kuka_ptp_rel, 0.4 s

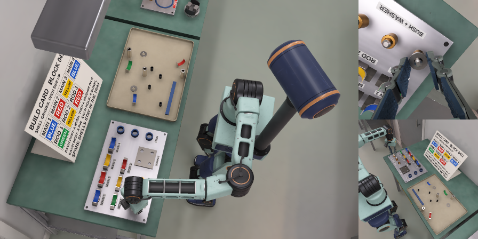R joints -98 84 -84 87 -97 -85 142, 349 460 71, 0 0 -100, -76 65 0, 32. Torso joints 430. Base. Camera 256 789 1641, 0 -43 -90, -97 -21 10

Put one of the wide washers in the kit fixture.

PTP_REL {A1 0.11, A2 0.09, A3 0.19, A4 -0.08, A5 0.09, A6 0.14, A7 -0.05}
GRIP(46.9)
